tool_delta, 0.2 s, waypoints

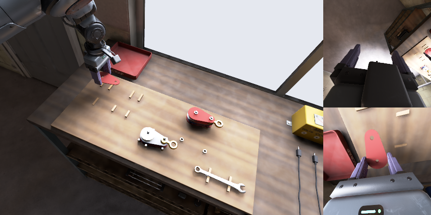R -189 547 525, 0 100 0, -38 0 -92, 57. L -654 283 581, 0 100 0, 100 0 5, 94. Camera 632, 7 82 57, 100 -9 0

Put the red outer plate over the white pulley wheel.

R521511497500500500490 L500500500
